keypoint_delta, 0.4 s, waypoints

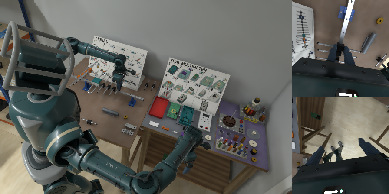R 264 874 468, 0 100 0, 23 0 -97, 110. L -72 934 1009, 0 100 0, -32 0 -95, 23. Base. Camera 1056, 8 71 70, 99 -11 0

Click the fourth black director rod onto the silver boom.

R500500500 L500502499503501511496501490 B500500500
